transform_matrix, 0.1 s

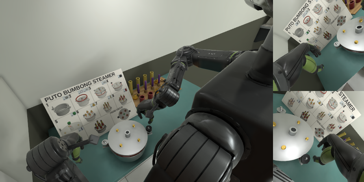R 346 45 925, 0 0 -100, 99 16 0, 23, tips 15 20 124, 15 72 125, 7 43 74, -10 40 66, -21 39 60. L 370 367 971, 0 0 -100, -93 36 0, 36, tips 15 -21 124, 24 -72 125, 7 -72 125, -10 -40 66, -21 -39 60. Base. Camera 11 356 1470, 61 -49 -62, -66 -75 -6
right matrix: -0.158 0.987 0.000 0.346 0.987 0.158 0.001 0.045 0.001 0.000 -1.000 0.925; gripper: 0.023; thumb: 0.015 0.020 0.124; index: 0.015 0.072 0.125; middle: 0.007 0.043 0.074; ring: -0.010 0.040 0.066; little: -0.021 0.039 0.060
left matrix: -0.359 -0.933 -0.002 0.370 -0.933 0.359 -0.003 0.367 0.004 0.001 -1.000 0.971; gripper: 0.036; thumb: 0.015 -0.021 0.124; index: 0.024 -0.072 0.125; middle: 0.007 -0.072 0.125; ring: -0.010 -0.040 0.066; little: -0.021 -0.039 0.060
base: 0.000 0.000 0.000

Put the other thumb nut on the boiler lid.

right gripper: 0.018; thumb: 0.015 0.023 0.124; index: 0.015 0.067 0.125
left ring: -0.010 -0.041 0.066
